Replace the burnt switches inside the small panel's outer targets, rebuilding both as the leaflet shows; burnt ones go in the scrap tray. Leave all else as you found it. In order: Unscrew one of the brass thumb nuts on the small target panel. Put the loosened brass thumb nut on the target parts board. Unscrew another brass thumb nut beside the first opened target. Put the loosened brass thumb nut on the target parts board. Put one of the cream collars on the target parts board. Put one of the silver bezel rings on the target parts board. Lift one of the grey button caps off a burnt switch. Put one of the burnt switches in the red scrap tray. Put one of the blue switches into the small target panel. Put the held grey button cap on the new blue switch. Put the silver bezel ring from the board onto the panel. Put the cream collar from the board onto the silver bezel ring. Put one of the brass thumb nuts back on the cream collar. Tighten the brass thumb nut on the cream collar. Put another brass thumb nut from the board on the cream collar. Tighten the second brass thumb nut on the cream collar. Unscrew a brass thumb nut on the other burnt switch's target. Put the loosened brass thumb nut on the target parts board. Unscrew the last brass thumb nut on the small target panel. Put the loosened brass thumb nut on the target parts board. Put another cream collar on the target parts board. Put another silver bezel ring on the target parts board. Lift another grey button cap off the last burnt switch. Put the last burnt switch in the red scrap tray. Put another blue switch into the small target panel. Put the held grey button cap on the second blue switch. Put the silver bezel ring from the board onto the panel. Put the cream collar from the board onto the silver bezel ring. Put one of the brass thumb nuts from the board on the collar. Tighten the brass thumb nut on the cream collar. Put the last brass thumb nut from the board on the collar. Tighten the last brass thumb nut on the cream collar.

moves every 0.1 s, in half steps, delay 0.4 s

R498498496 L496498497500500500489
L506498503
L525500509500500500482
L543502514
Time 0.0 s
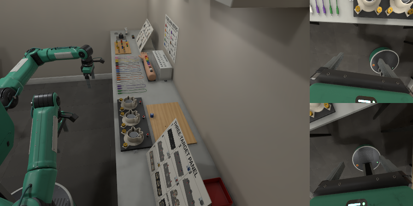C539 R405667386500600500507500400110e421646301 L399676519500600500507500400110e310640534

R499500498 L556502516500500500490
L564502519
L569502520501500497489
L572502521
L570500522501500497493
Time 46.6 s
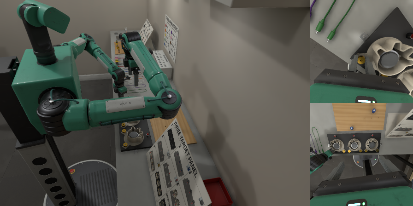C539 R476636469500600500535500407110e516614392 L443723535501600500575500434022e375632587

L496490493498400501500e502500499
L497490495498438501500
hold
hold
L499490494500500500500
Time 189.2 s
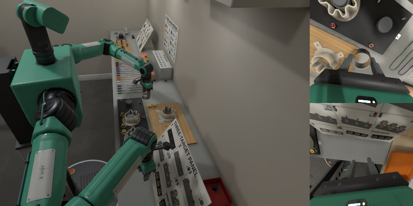C539 R496679355500600500549500413036e447622276 L489704524500600500457500590057e416636577

L421502500498566501500
L424508501498560501500
L439526500500544500500
L461542498500524500500
L480542497499510503500
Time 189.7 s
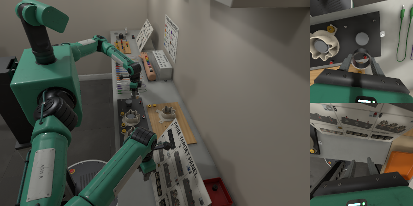C539 R496679355500600500549500413036e447621276 L470704523500600501521499598057e402633583

L493530499
L497516499
L497504499501500497500
hold
hold
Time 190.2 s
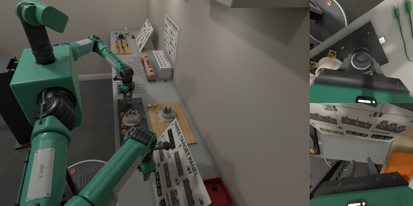C539 R496679355500600500549500413036e447621276 L459712523499600500547501588057e393634585

L502500504
L503502505
L503502505
L500500504
L499500503
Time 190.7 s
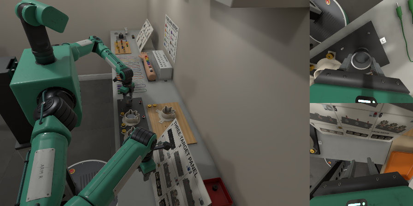C539 R496679355500600500549500413036e447621276 L459714523500600500548500588057e393635585

hold
hold
hold
L499498498
hold
L499500498
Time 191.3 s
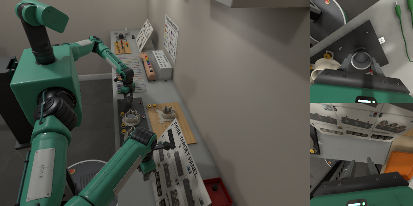C539 R496679355500600500549500413036e447621276 L460714524500600500548500588057e393635585

L499500498
hold
hold
L496498500
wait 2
L497498499
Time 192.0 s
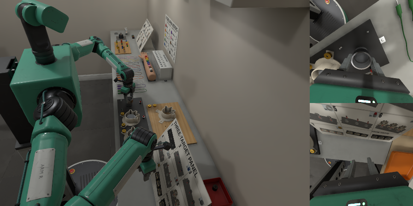C539 R496679355500600500549500413036e447621276 L460715524500600500547500588057e394635585

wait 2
L498500501
L498504501
L498506501
L498506501
L498504501
L497502499
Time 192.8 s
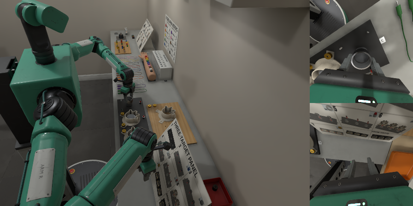C539 R496679355500600500549500413036e447621276 L459715524500600500547500588057e394635585

hold
L498500501
hold
hold
L498502501
L497506499
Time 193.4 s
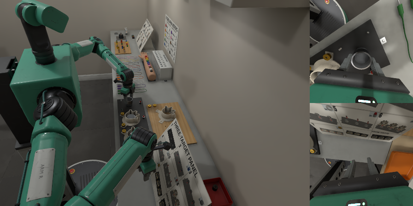C539 R496679355500600500549500413036e447621276 L459716524500600500548500588057e394636585

L497508499
L498510501
L500510500
L500510500
L497510499
L497512499
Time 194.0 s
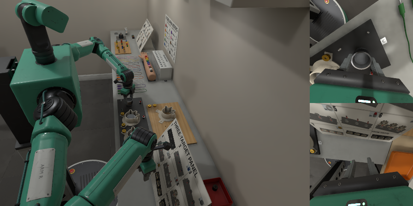C539 R496679355500600500549500413036e447621276 L459718524500600500547500588057e394637584

L497512499
L498510501
L498508501
L497508499
L497508499
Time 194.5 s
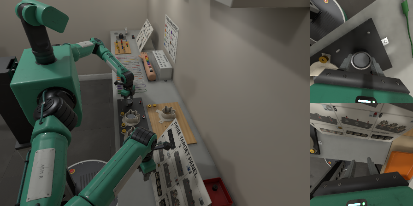C539 R496679355500600500549500413036e447621276 L459721524500600500547500588057e394638584

L496508502
hold
hold
hold
L498504501
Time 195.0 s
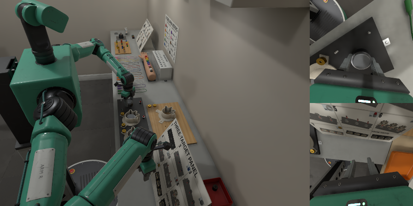C539 R496679355500600500549500413036e447621276 L459723524500600500548500588057e395639584

L497502499500500500515
L497500499
hold
hold
hold
hold
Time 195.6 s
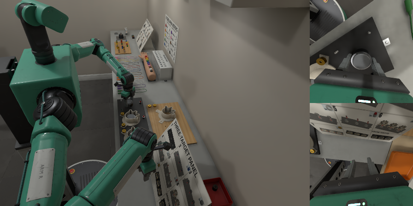C539 R496679355500600500549500413036e447621276 L459723524500600500548500588071e395639584

hold
L500484500
L500466500500498500500
L501448502500492500500
L502436504500482500504e497470508
L508430503500456500500
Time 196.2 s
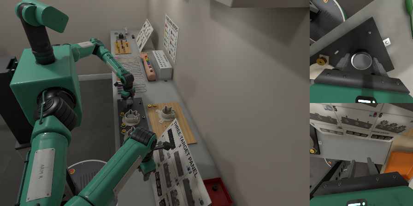C539 R496679355500600500549500413036e447621276 L459723523500600500548500588072e395639584

L520430499500432500506
L537450490500422500500
L552472482500422500505
L554488479498422501500
L552494479500420500505
